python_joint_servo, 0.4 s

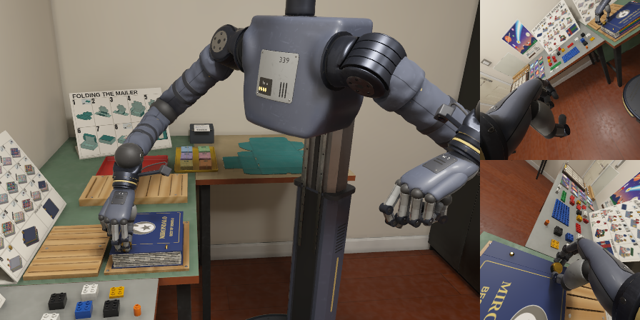R joints 21 47 -50 106 45 -46 1, 460 -165 72, 0 0 -100, 72 69 0, 18, tips 16 30 124, 24 63 126, 7 63 125, -10 42 56, -22 42 51. L joints -47 34 73 135 93 -90 -33, 230 434 303, 0 0 -100, -88 48 0, 22, tips 16 -21 107, 17 -73 108, 6 -44 74, -10 -40 66, -21 -39 60. Torso joints 809. Base. Camera 823 685 631, -61 -71 -35, -76 65 2
right.servo_j([0.371, 0.819, -0.877, 1.843, 0.790, -0.811, 0.023])
right.gripper.move(0.018)
right.move_thumb(0.016, 0.030, 0.124)
right.move_index(0.024, 0.063, 0.126)
right.move_middle(0.007, 0.063, 0.125)
right.move_ring(-0.010, 0.042, 0.056)
right.move_little(-0.022, 0.042, 0.051)
left.servo_j([-0.817, 0.599, 1.276, 2.351, 1.618, -1.577, -0.579])
left.gripper.move(0.022)
left.move_thumb(0.016, -0.021, 0.107)
left.move_index(0.017, -0.073, 0.108)
left.move_middle(0.006, -0.044, 0.074)
left.move_ring(-0.010, -0.040, 0.066)
left.move_little(-0.021, -0.039, 0.060)
torso.move(0.809)
base.move(0.000, 0.000, 0.000)

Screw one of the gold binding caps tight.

right.servo_j([0.156, 0.605, -0.688, 1.954, 0.151, -1.147, 0.726])
right.gripper.move(0.003)
right.move_thumb(0.017, 0.046, 0.119)
right.move_index(0.023, 0.055, 0.123)
right.move_middle(0.005, 0.054, 0.121)
right.move_ring(-0.010, 0.044, 0.055)
left.servo_j([-0.817, 0.598, 1.275, 2.350, 1.618, -1.576, -0.580])
left.move_ring(-0.010, -0.040, 0.065)
